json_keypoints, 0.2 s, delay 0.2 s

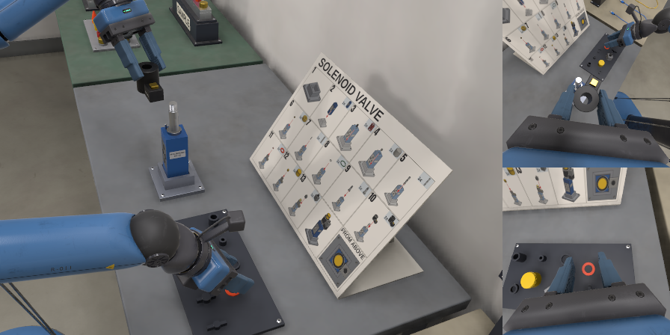R 529 -219 51, 64 8 -76, 12 -99 0, 44. L 496 142 267, 23 -60 -77, -93 -37 0, 43. Base. Camera 284 -674 709, 38 68 -63, 90 -44 7
{"right": {"points": [451.8, -228.8, 142.5, 524.6, -187.2, 50.8, 532.5, -251.1, 50.7]}, "left": {"points": [467.6, 213.8, 358.7, 466.4, 130.3, 266.9, 524.9, 153.4, 266.7]}, "base": [0.0, 0.0, 0.000]}

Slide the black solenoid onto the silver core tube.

{"right": {"points": [451.4, -228.8, 142.7, 524.2, -187.1, 51.0, 532.2, -251.1, 50.9]}, "left": {"points": [488.1, 191.2, 357.1, 491.6, 109.4, 265.5, 540.8, 128.9, 265.3]}, "base": [0.1, 0.1, 0.000]}
